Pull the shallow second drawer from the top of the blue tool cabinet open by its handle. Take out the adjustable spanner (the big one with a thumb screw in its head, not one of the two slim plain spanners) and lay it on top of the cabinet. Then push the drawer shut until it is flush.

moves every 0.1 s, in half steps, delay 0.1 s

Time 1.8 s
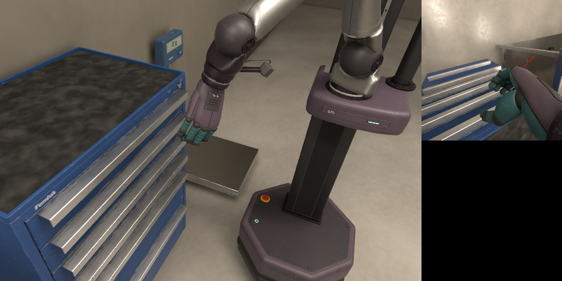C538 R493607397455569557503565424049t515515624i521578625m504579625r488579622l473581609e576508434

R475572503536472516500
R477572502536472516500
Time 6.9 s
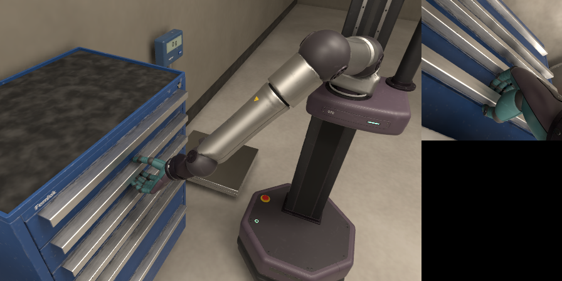C538 R454652409409500541500600500026t515525624i521567625m504565625r488566622l472567609e558559394

Rt500504500i500496500m500495500r500494500l500495500
Rt499505500i500496500m500495500r500494500l500495500
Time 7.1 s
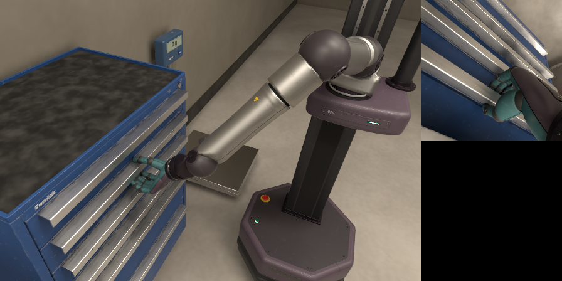C538 R454652409409500541500600500021t516527624i521565625m504562625r488562622l472564609e558559394

Rt499499500i500495500m500495500r500494500l501500500
Ri500495500m500495500r500494500l500501500
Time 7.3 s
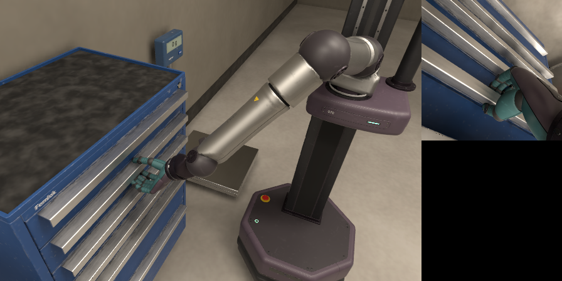C538 R454652409409500541500600500018t515528625i521562625m504559625r488558622l472563609e558559394

Ri500495500m500495500r500494500
Ri500495500m500495500
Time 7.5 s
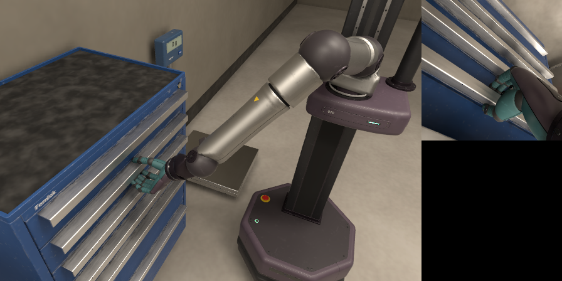C538 R454652409409500541500600500016t515527625i521560625m504557625r488555622l473564609e558559394

R509498499i500495500m500495500
R520498493i500495500
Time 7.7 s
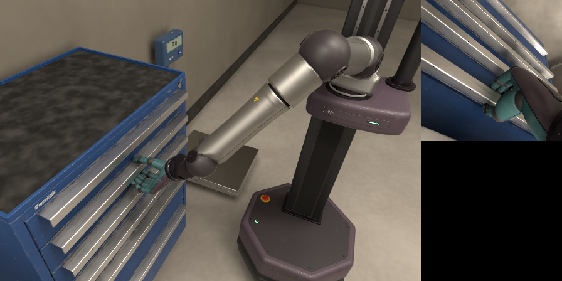C538 R454652409409500541500600500013t515526625i521556626m504553626r488552622l472564609e558559394

R538498485t501506499i500498499m500499499r500496499l500499500
R563498474t501514497i499493497m500499498r500497499
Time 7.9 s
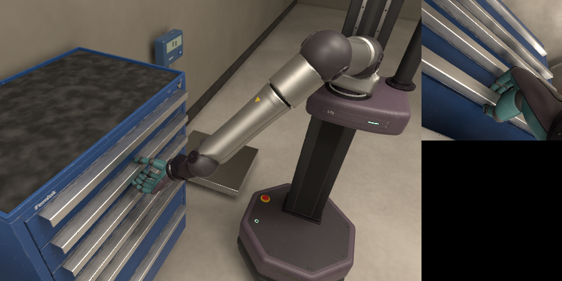C538 R455652408409500541500600500012t515526625i521557627m504550626r487553623l472564609e559559394

R591498462t502521494i499489495m500497497r501494497l501498500
R618500452t502521493i499488495m500495497r502492496
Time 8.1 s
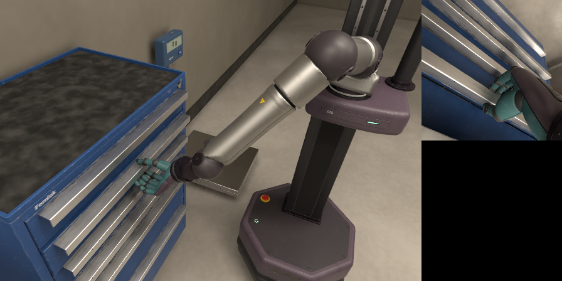C538 R459652407409500541500600500010t515529624i521556626m504551625r487554624l472564609e561558392

R632500444t502521494l501498499e585472461
R639500439m501497499l500498499
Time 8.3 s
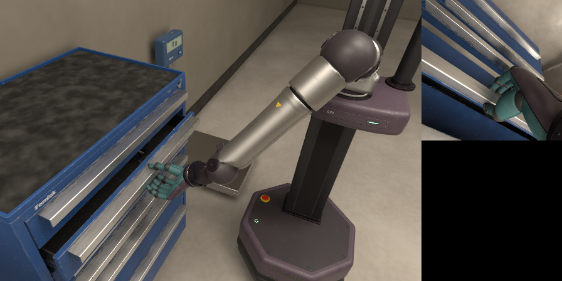C538 R468652403409499541499600500008t515529624i521555625m504549623r487553623l472563610e568557389

R640498438r501494497
R642496440l500499500
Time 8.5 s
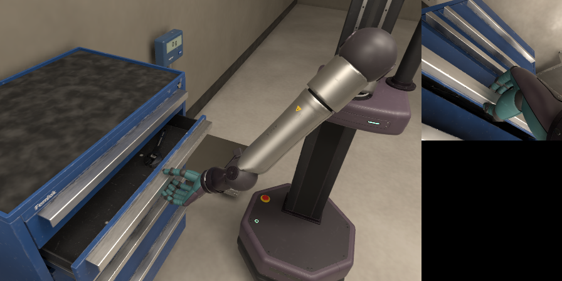C538 R479652398409499541499600501008t515529624i521555625m504549624r487553623l472563609e575554385

R642496440
R640498441
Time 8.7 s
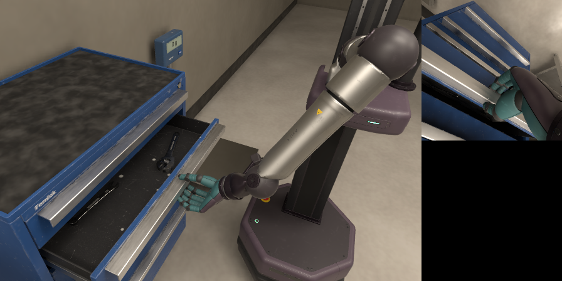C538 R490652393409499541499600501008t515530624i521555625m505549624r487554623l472563609e582552383

R638498442
R640498441
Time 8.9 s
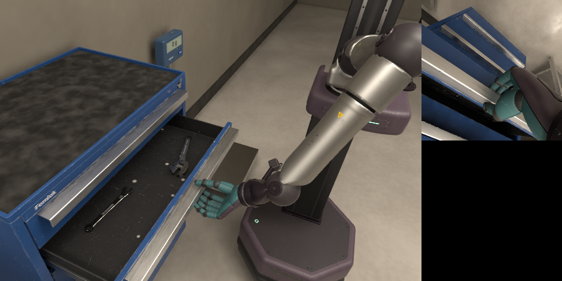C538 R501652388409499541499600501007t515530624i521555625m505550624r487554623l472564609e589550381

R634498443
R626498446
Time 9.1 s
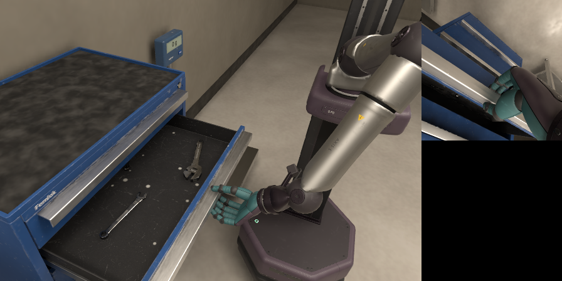C538 R512652383409499541499600501008t515530624i521555625m505550624r487554623l472564609e596549380

R613498451
R596498458
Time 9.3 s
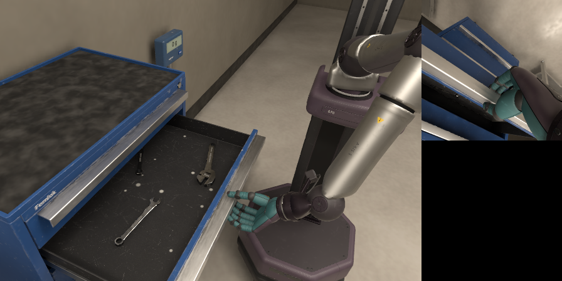C538 R522652379409499541499600501007t515530624i521555625m505550624r487554623l472564609e601548380

R579498466
R562498473
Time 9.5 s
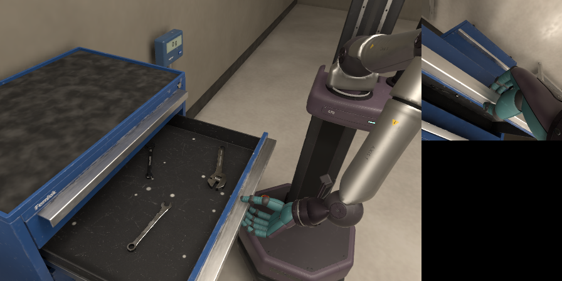C538 R529652376409499541499600501007t515530624i521555625m505550624r487554623l472564609e606547380

R545498480
Rt501520494i500490497m499498500r501493497l500498500
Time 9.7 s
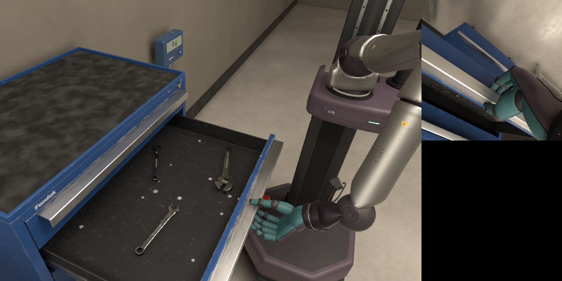C538 R534652374409499541499600501007t515530624i521555625m505550624r487554623l472563609e608547380

hold
hold
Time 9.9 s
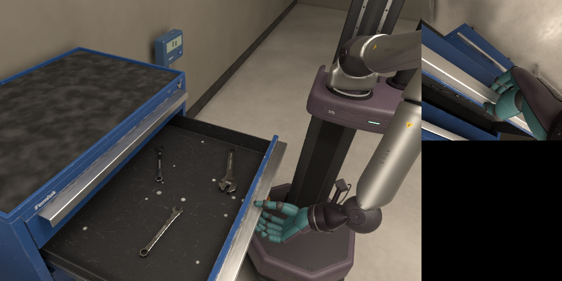C538 R536652373409499541499600501008t515530624i521556625m504550625r487554623l472563609e610547380

hold
R503498498t500515496i499491497r501495498
R505498496t500505499i500497499m500499500r500498499l500499500
Rt500499500i500501500m500501500r500501500l500501500
Rt500497500i500503500m500503500r500503500l500503500
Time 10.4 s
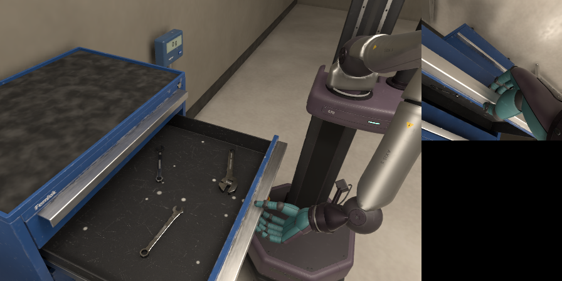C538 R536652373409499541499600501010t515529625i522557626m503550625r487554623l472564610e610547380

Rt500495500i500505500m500506500r500504500l500503500
R506498498t500485499i500520499m500521500r500518499l501511500
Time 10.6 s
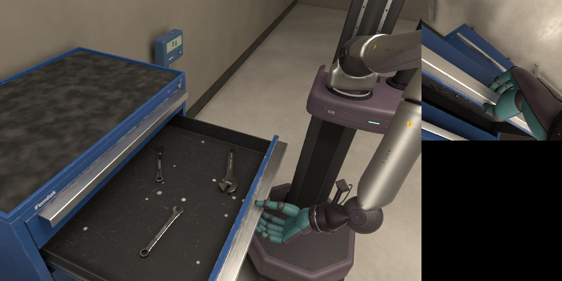C538 R536652373409499541499600501012t515528625i522559626m503552625r487556623l472565610e610547380

R515498494t500479499i499525498m500533498r501533498l498521500
R529494489t500487500i499519499m501523499r501526497l500515500
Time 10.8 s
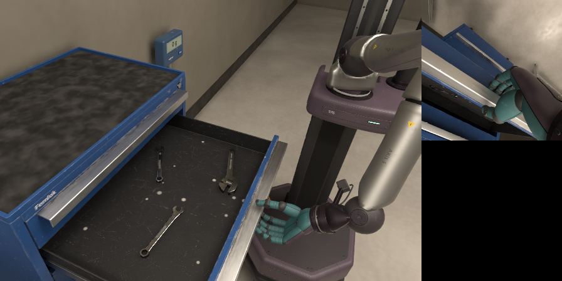C538 R537652372409500541500600500033t515519624i522570626m503565626r487567623l473572610e610546380

R541488485493506500500t500495500i499508500m501513500r501511498l500509499
R547478483485514503500m500502501r500499500
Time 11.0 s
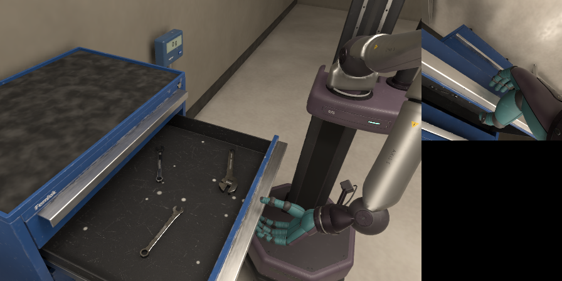C538 R539651371409500541500600500057t515510624i521582625m504581624r488585622l471584610e611546380

R535468490477522506500
R518460497473528507500
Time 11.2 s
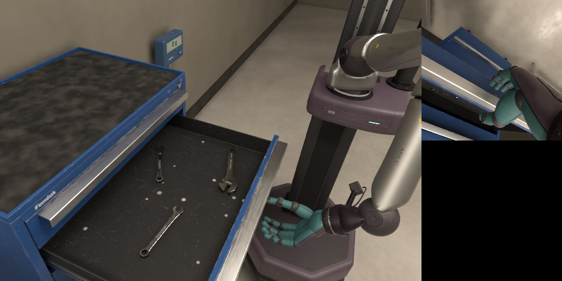C538 R544649369410501545499600495058t515510624i521583625m504583625r488585621l472585609e613545381

R505454504469532508500r500499500
R501452504467534509500
